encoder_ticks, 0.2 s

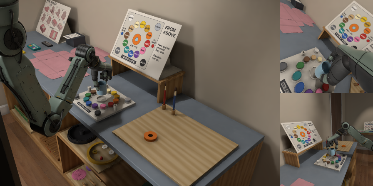R joints -64 9 124 1 -94 -2, 282 466 117, 2 2 -100, 40 92 3, 28, tips 19 24 149, 20 89 150, 8 54 76, -14 52 68. Torso joints 560. Base. Camera 554 -799 831, -5 86 -51, 100 7 2
1321,2153,3457,2061,976,2025,28,19,24,149,20,89,150,8,54,76,-14,52,68,560,0,0,2048

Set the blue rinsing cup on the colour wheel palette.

1315,2147,3437,2068,1002,2028,13,20,37,147,21,75,148,8,53,76,-14,51,67,560,0,0,2048
